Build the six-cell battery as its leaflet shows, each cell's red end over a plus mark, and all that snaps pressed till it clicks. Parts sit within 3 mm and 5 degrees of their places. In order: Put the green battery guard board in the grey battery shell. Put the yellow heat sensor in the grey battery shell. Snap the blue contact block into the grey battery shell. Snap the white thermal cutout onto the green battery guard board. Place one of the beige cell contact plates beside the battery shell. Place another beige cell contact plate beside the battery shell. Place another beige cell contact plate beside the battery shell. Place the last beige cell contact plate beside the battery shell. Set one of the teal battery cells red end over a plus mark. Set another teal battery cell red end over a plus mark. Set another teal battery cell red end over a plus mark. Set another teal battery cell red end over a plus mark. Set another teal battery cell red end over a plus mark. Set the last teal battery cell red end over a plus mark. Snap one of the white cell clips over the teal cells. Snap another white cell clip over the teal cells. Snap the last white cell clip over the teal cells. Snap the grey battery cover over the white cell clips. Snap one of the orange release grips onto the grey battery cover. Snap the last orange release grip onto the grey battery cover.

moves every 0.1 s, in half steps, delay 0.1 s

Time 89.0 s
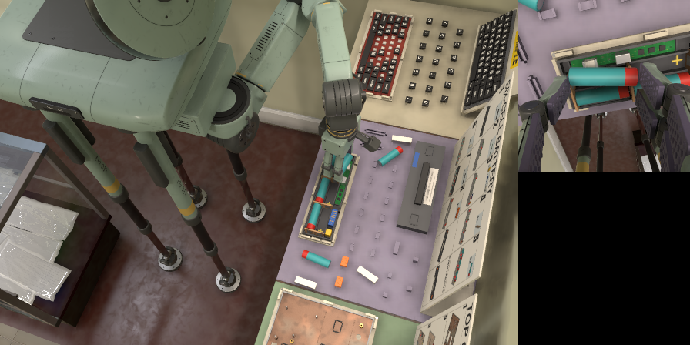C561 R515775406500600500459500409064e500728494

R495504504500486500500e509518505
R498506501e516522501
hold
hold
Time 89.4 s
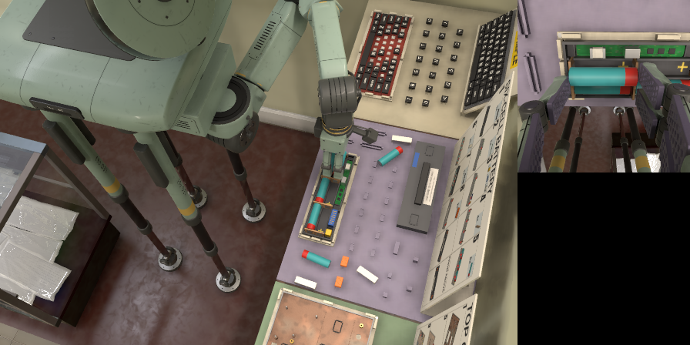C561 R514776407500600500468500405064e502732495

hold
hold
R501502502
R499506503
R498508501
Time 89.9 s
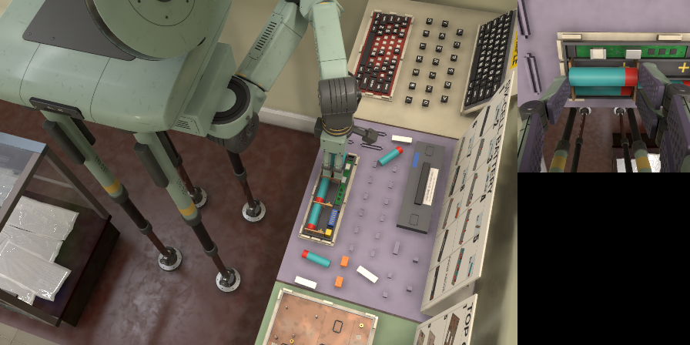C561 R514777407500600500468500405064e502732495

R500510500
R500512500
R500512500
R500512500
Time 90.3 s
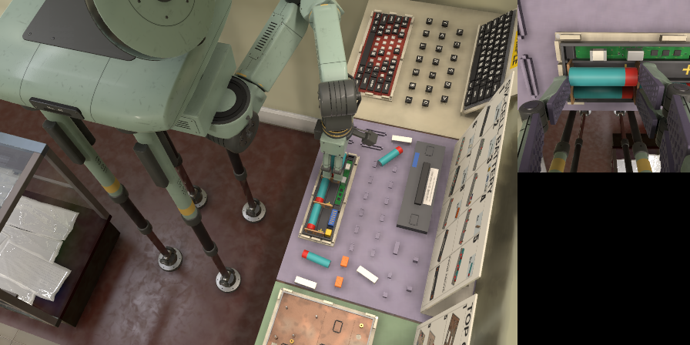C561 R514779407500600500468500405064e502733495

R500508500
hold
hold
R500500500500500500514
R500500500500500500506
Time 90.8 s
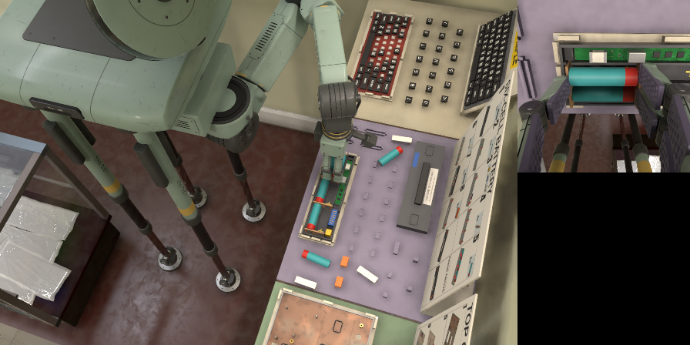C561 R514780407500600500468500405064e502733496

hold
hold
R500498500
R500488500
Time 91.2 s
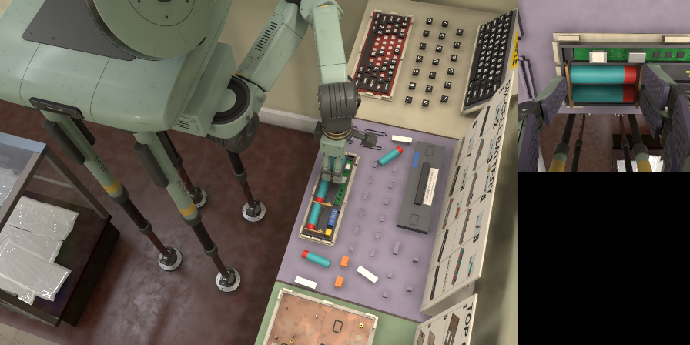C561 R514780407500600500468500405070e502733496

R499480498500502500500
R497486488500512500500
R493496475501524502504
R487500451501544502500
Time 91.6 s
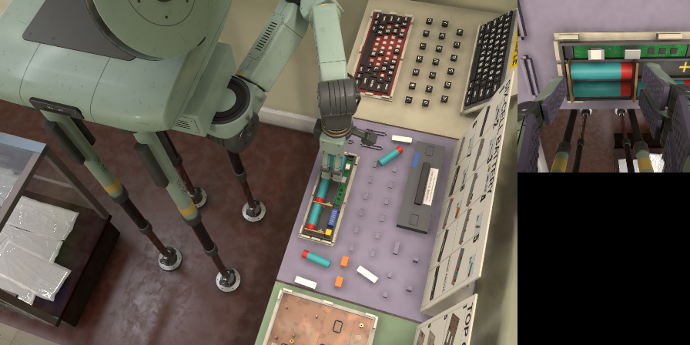C561 R513777405500600500462500408070e505732493

R479500430500564500500
R475500412499576498500
R473500402500580500500
R469500398500584500500
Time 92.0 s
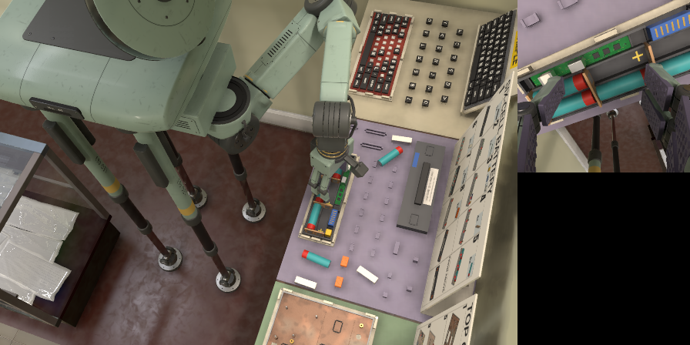C561 R509777389500600500423500437074e521732474

R469500398498584501500
R471500399498584501500
R472500401498582501500e540522376
R474504409498578501500
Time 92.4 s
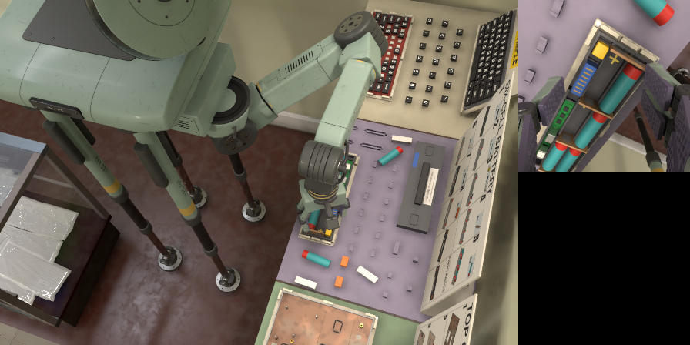C561 R503777367500600501400500495074e533734446

R476506419497572499500
R483506444497552499500
R490506467498532501500
R497504484498516501500
